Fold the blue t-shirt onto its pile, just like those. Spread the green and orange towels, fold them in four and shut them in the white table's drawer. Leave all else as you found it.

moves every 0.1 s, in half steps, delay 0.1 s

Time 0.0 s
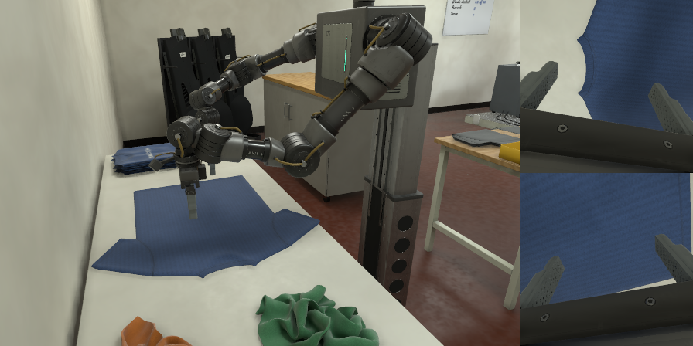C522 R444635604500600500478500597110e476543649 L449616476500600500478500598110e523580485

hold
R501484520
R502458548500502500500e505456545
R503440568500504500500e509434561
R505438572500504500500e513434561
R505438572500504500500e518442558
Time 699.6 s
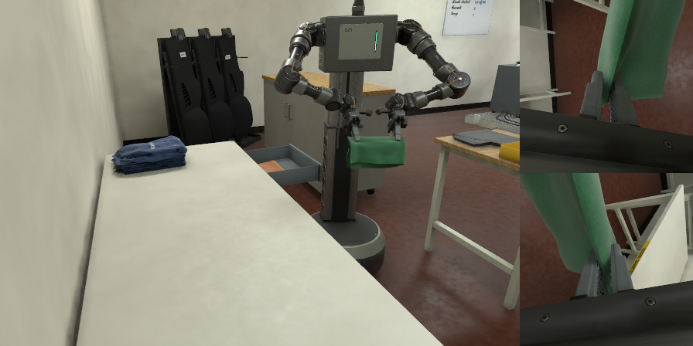C522 R603619636508564424500423436011e527554671 L646619637484563424500577564011e727566688

hold
B500500496
B500500489
B499500480
B499500472
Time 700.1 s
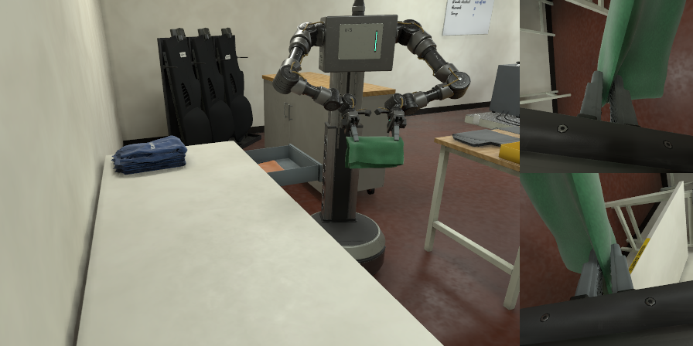C522 R601619636507564424499423436011e525554672 L645619637483563424501577564011e726566687

R496500502 B499500465
B499500458
L497500499 B498500452
R498498501 B498500445
B498500438
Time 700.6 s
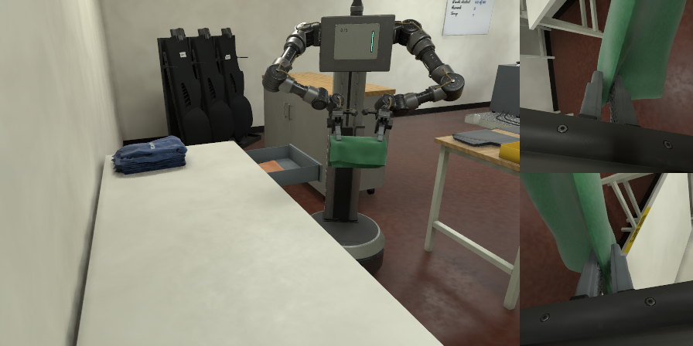C522 R583619641497564423491423436011e513554687 L626619635473563428509577564011e714567674

B498500434
B497500430
R498500501 B497500426
L501498502 B497500422
B498500419
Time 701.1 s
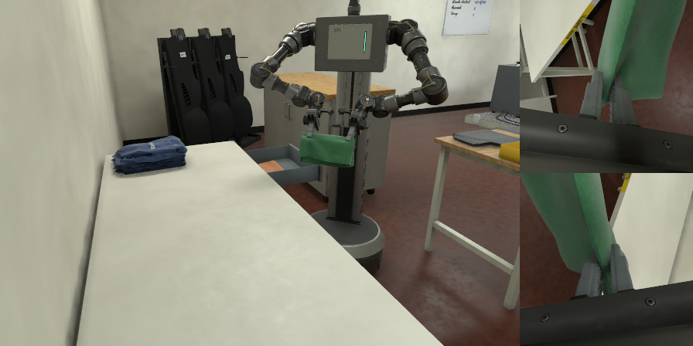C522 R549619659475564427474423441011e496553718 L589619641454563438526577559011e688567655

B498500417
B497500416
B497500417
B497500417
R501498502 B497500418
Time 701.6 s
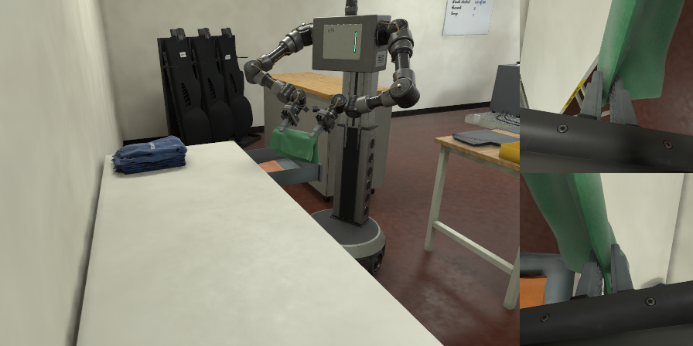C522 R519619688454564439457423452011e487553761 L551619659437563455543577548011e650567641

B497500420
L500500500 B497500424
B497500427
B498500432
B498500438
